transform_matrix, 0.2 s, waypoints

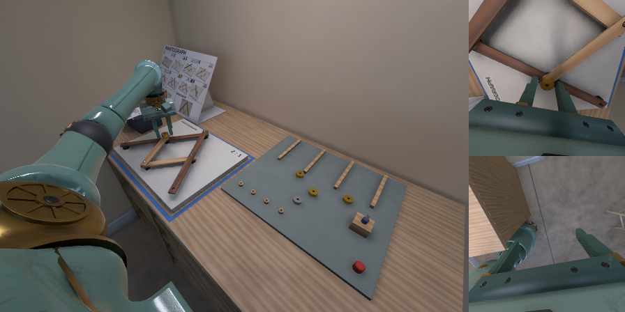R 381 -469 1098, 0 0 -100, 0 -100 0, 110. L 430 680 912, 0 -1 -100, -94 33 0, 36. Base. Camera 159 59 1309, 56 53 -63, 69 -73 0
right matrix: 1.000 0.000 0.000 0.381 0.000 -1.000 0.000 -0.469 0.000 0.000 -1.000 1.098; gripper: 0.110
left matrix: -0.329 -0.944 -0.005 0.430 -0.944 0.329 -0.007 0.680 0.008 0.002 -1.000 0.912; gripper: 0.036
base: 0.000 0.000 0.000

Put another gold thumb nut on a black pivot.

right matrix: 1.000 0.000 0.001 0.381 0.000 -1.000 0.000 -0.469 0.001 0.000 -1.000 1.098
left matrix: -0.329 -0.944 -0.005 0.430 -0.944 0.329 -0.007 0.679 0.008 0.002 -1.000 0.928
